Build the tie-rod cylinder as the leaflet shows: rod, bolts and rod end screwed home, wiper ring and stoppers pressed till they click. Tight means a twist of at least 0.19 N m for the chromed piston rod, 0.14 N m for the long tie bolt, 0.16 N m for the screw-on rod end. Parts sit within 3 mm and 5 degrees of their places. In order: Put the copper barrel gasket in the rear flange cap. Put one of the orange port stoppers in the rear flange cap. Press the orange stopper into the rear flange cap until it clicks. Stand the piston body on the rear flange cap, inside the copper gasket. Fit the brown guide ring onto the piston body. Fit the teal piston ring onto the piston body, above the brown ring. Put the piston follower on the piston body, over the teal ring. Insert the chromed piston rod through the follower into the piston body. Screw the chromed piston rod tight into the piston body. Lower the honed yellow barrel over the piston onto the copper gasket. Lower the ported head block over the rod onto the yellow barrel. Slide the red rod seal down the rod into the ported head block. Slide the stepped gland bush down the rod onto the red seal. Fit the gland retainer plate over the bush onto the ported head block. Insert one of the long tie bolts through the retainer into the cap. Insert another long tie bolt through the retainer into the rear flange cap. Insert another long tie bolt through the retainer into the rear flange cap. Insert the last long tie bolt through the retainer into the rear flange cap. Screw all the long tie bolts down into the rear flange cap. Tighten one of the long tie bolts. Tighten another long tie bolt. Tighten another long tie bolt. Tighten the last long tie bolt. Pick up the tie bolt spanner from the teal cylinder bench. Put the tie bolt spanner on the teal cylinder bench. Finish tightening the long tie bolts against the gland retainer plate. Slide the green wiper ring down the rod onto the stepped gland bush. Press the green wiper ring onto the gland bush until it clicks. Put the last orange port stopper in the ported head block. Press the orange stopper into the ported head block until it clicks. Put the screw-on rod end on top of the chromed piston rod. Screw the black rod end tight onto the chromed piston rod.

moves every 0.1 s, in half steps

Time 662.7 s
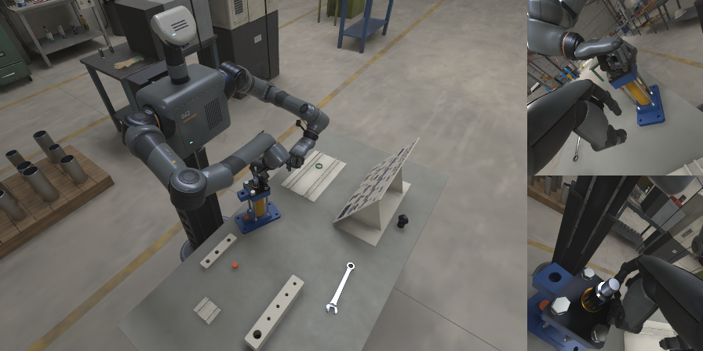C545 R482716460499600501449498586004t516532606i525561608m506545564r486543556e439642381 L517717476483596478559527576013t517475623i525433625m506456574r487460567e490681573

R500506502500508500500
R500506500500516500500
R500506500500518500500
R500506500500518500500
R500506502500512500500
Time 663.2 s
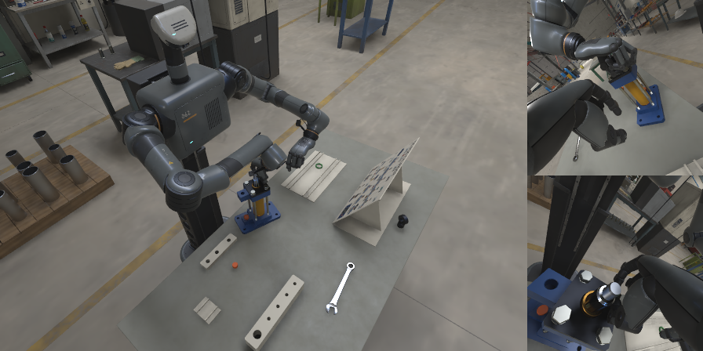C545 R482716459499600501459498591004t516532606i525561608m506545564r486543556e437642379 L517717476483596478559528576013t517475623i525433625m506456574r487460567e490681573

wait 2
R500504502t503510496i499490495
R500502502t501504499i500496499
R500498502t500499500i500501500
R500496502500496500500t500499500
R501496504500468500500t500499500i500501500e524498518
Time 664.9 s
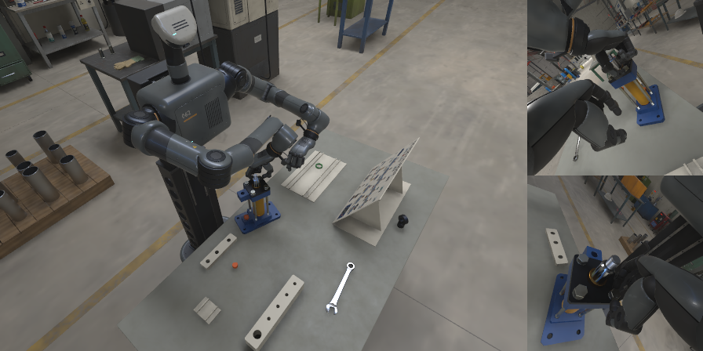C545 R481715460498600500400498503008t517529607i526564609m506544570r487541562e455642398 L517717476483596478559528576013t517475623i525433625m506456574r487460567e490681573

R500504498
hold
hold
Rt501502501i500498500m500500505r500499505
R500504500t500504501i500500501
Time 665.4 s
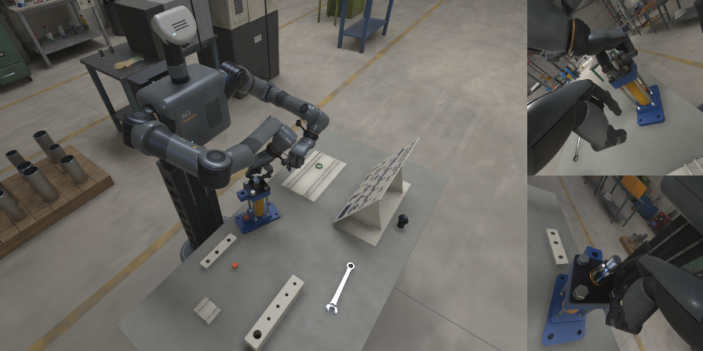C545 R481715460498600500400498504007t517530607i525564608m506543573r487540565e455642399 L517717476483596478559528576013t517475623i525433625m506456574r487460567e490681573

hold
R500506500t501500500i500498499
R498506500500500500500t501505498i499492497m500500498r500501498
R498506500500502500500t502510495i499487494m500500497r500500497
R500506500500516500500t502513495i499487494
R502504500500530500500t502513495i499487494m500500497r500500497
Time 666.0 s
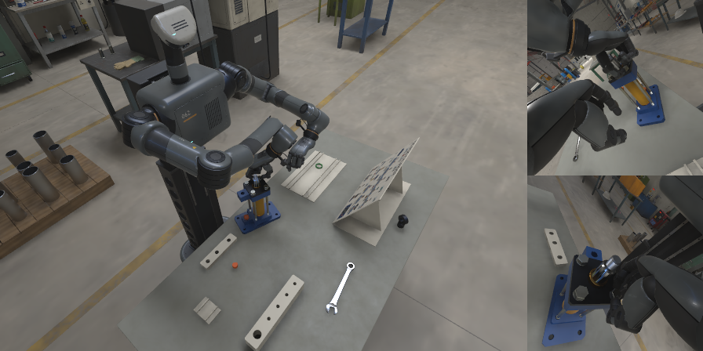C545 R481716460498600500400498508004t517532606i525562608m506544572r487540564e454643398 L517717476483596478559528576013t517475623i525433625m506456574r487460567e490681573

R502504500500536500500m500500497r500500497e486498478
R502504502502536500500m500500497r500500497
R500506502502536500500m500500497r500500497
R500506502500538500500
R502506502500538500500m500500497r500501497
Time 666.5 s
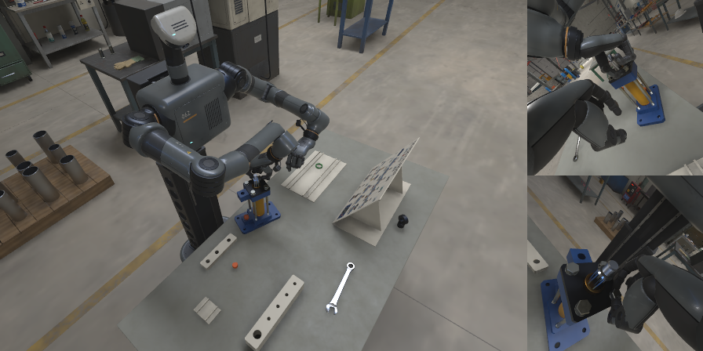C545 R481716460498600500408498540004t516532606i525562608m506544568r487540560e450643392 L517717476483596478559528576013t517475623i525433625m506456574r487460567e490681573

R502506502500536500500
R500506502500536500500m500500497r500501498
R502506502502538500500e479500478
R502506502502538500500
R500506502500536500500m500501499r500501499
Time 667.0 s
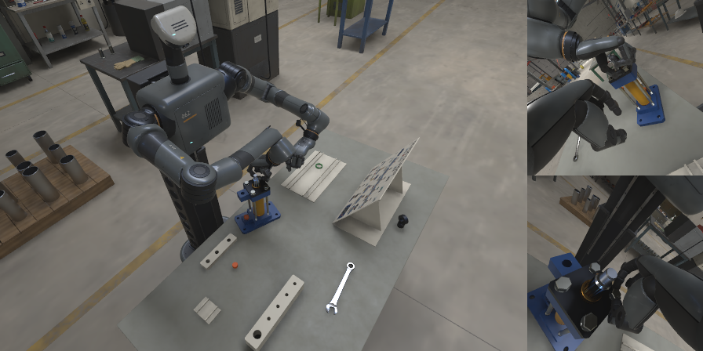C545 R482716460498600501427498568003t515533606i525562608m506544564r487542557e445643386 L517717476483596478559528576013t517475623i525433625m506456574r487460567e490681573

R500506502500526500500
R500506502500518500500
R500506502500514500500
R500506502500514500500
R500506500502514500500
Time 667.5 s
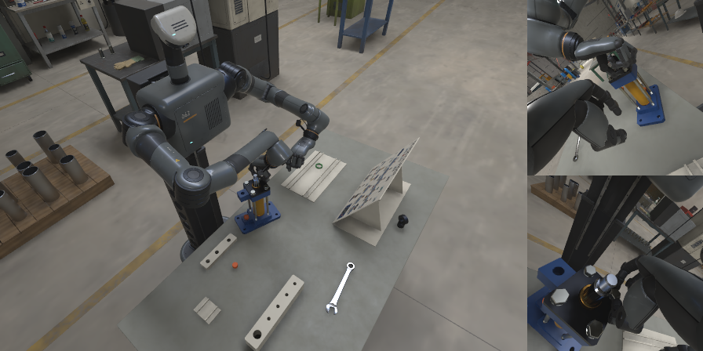C545 R482716460499600501440498580004t515533606i525561608m506545564r486542557e441643383 L517717476483596478559528576013t517475623i525433625m506456574r487460567e490681573

R500506502502514500500
R500506502500512500500
R500506502500512500500
R500506500500514500500
R498506500500514500500t506513494e493494493
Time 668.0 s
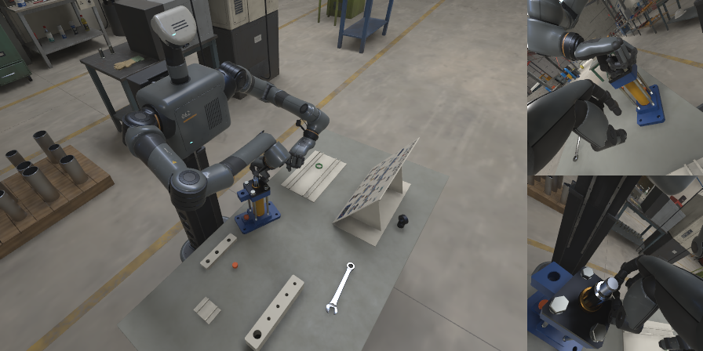C545 R482716460499600501448498586004t515533606i525561608m506545564r486542557e439643380 L517717476483596478559528576013t517475623i525433625m506456574r487460567e490681573

R498506500500512500500
R498506500500512500500
hold
hold
R498504500500500502500t504510496i499490495
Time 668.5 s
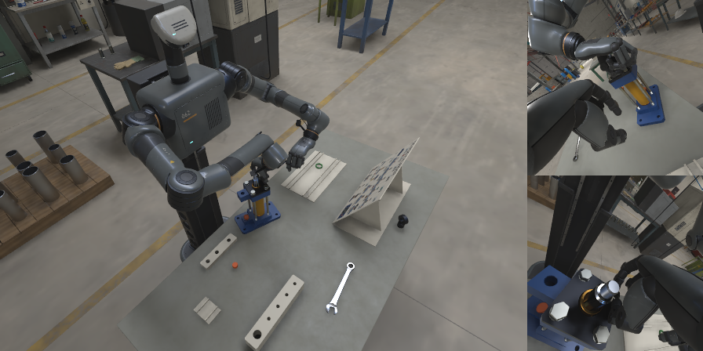C545 R482716460500600501456499590004t515533606i525561608m506545564r486542557e438642379 L517717476483596478559528576013t517475623i525433625m506456574r487460567e490681573

R498500500500498502500t502503499i500497499
R498498500500498500500t500499500i500501500
R498496500500494500500t500498500
R498496500502470500500i500502500
R498496502502446502500
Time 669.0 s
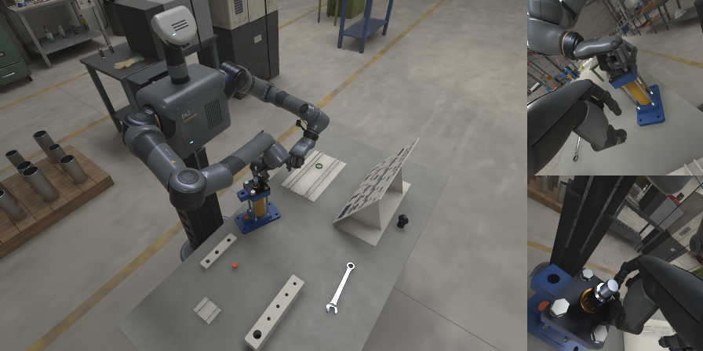C545 R482715460499600502446498584006t515531607i525562608m506545564r486542557e440642381 L517717476483596478559527576013t517475623i525433625m506456574r487460567e490681573

R500498502500434502500e547504544
R500500502498436500500
R498502502498460500500
R498504500
hold
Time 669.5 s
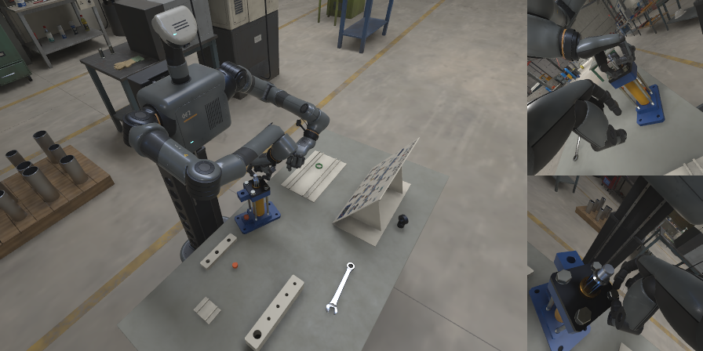C545 R482715461498600501416497554007t515531607i525564609m506545564r486542557e448644389 L517717476483596478559528576013t517475623i525433625m506456574r487460567e490681573

hold
R500502500
hold
hold
hold
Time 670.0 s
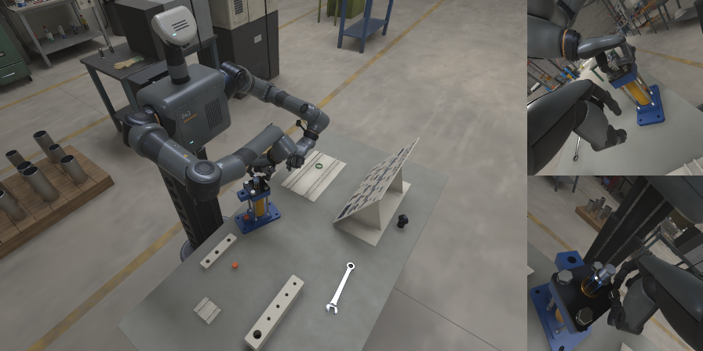C545 R482715460498600501416498555007t515531606i525564608m506545564r486542557e448644389 L517717476483596478559528576013t517475623i525433625m506456574r487460567e490681573

R500500498t502502501i500498500m500499511r500498510
Rt502505501i500496500
Rt502500501i500500501
Rt502505498i500495497m500501502r500500502
Rt502510495i499490494m500500497r500500497
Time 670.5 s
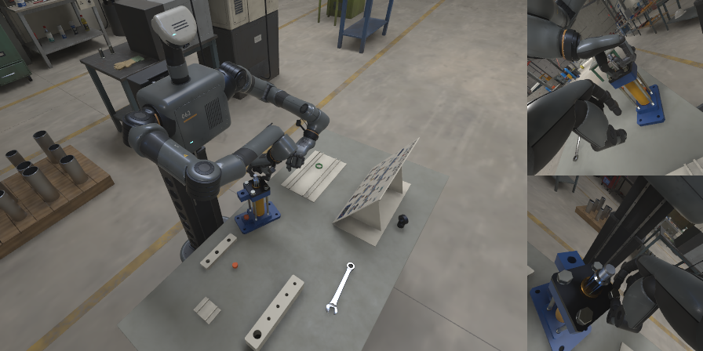C545 R482715460498600501416498555005t516532607i525563609m506544574r487540566e448644389 L517717476483596478559528576013t517475623i525433625m506456574r487460567e490681573

Rt503514493i499486492
Rt502512495i499489494m500500497
Rm500500497r500500497
R500500500502510500500m500500497
R500500500502518500500t503512495i499488494m500500497r500500497
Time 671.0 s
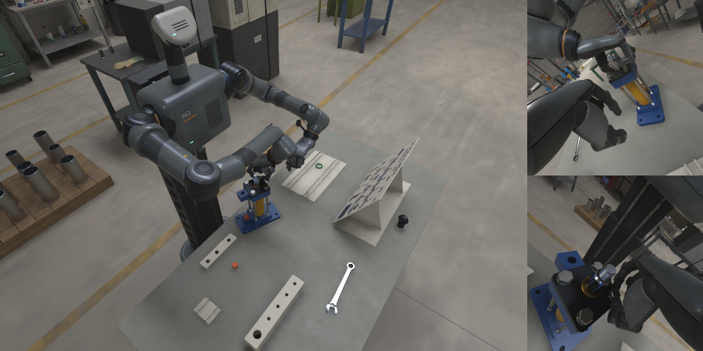C545 R482715460498600501418498557003t516533607i525562608m506544569r487540561e447644388 L517717476483596478559528576013t517475623i525433625m506456574r487460567e490681573

R500500500500512500500
R500500500500504500500t504513494m500500497r500501497
Rm500500497
Rm500500497r500501498
R500500500500502500500m500501498r500501498
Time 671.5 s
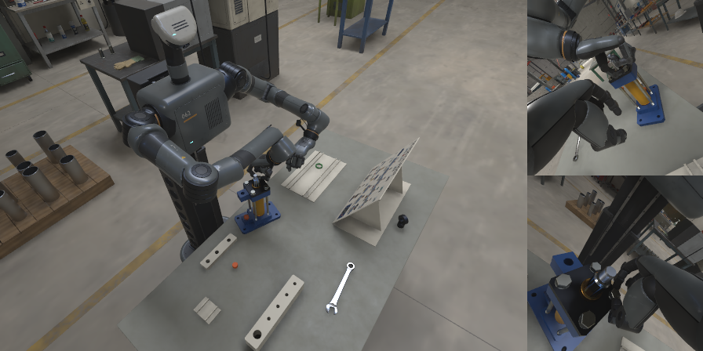C545 R482715460498600501421498562003t515533607i525562608m506544565r487541558e446644387 L517717476483596478559528576013t517475623i525433625m506456574r487460567e490681573

R500502500500510500500
R500502500500516500500
R500502500500512500500e495494493
hold
hold
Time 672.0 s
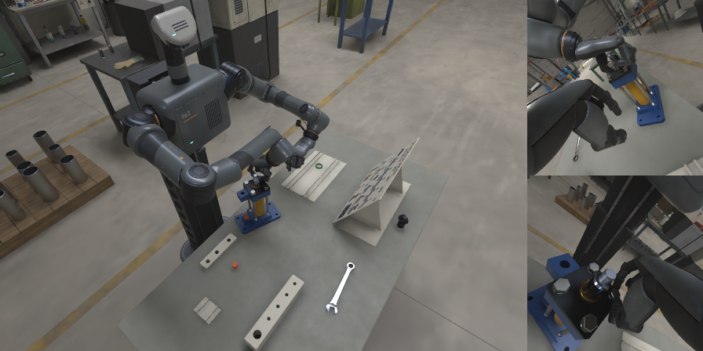C545 R482715460498600501427498568003t515533606i525562608m506545564r486542556e445643386 L517717476483596478559528576013t517475623i525433625m506456574r487460567e490681573

hold
R500500500500510500500
R500500500500518500500
R500500500502514500500t504512495i499489494m500500499r500501500
Rt503507497i499493497
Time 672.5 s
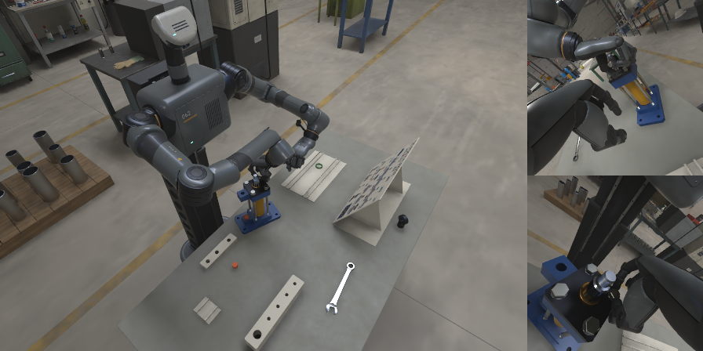C545 R482715460498600501433498574003t515533607i525562608m506545564r486542556e443643384 L517717476483596478559528576013t517475623i525433625m506456574r487460567e490681573

R498500500t503505498i499495498
hold
hold
R498500498500510500500t503507497i499494497
R500500498500518500500t503508496i499492496
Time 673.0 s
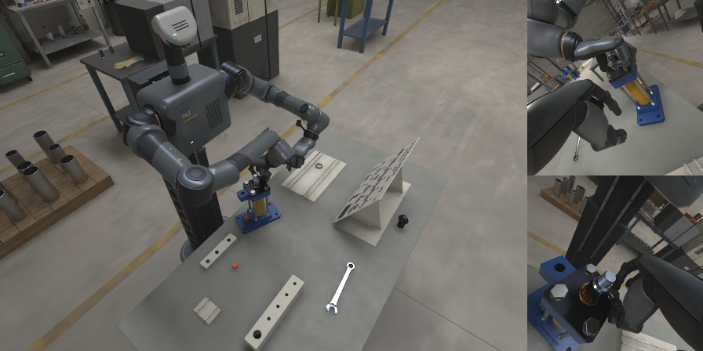C545 R482715460498600502436497577003t515533607i525561608m506545563r486543556e442643384 L517717476483596478559528576013t517475623i525433625m506456574r487460567e490681573

R498500498500512500500t503510496i499491496
R498500498500504500500t504511495i499490495
Rt504513494i499489494
Ri499488493
Rt503510495i499491495
Rt502503499i500497499
Rt500499500i500501500
Rt500498500
Rt500498500i500503500
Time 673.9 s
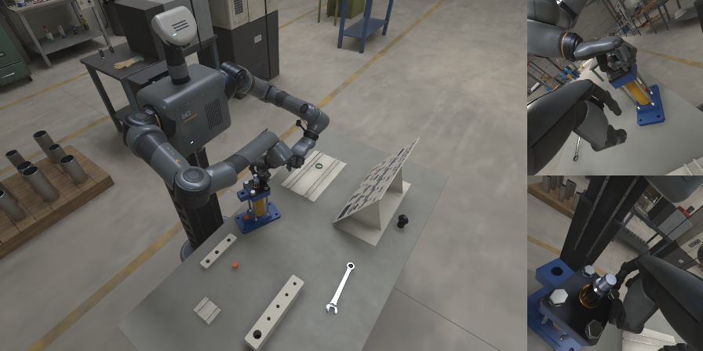C545 R482715460498600502440497580005t514532607i525562609m506545563r486543556e441643383 L517717476483596478559528576013t517475623i525433625m506456574r487460567e490681573

R498500500
R498500500t501499500
Rt501499500
Ri500499500
R500498500
R500496500500496500500
